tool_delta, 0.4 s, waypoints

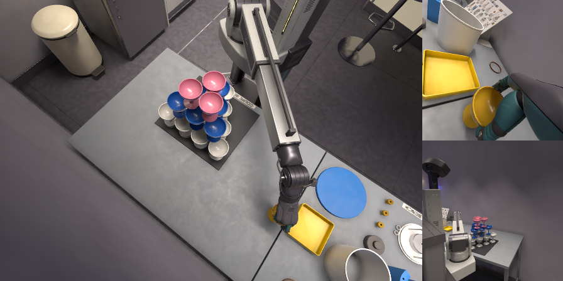R 327 878 21, 1 100 0, 6 0 -100, 82, tips 15 -1 122, 24 97 121, 6 96 123, -9 31 75, -17 31 67. Base. Camera 981, 5 94 34, 100 -5 0

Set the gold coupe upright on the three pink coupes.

R485476433500500500485t500509501i500495501m500495500r500498494l502499493
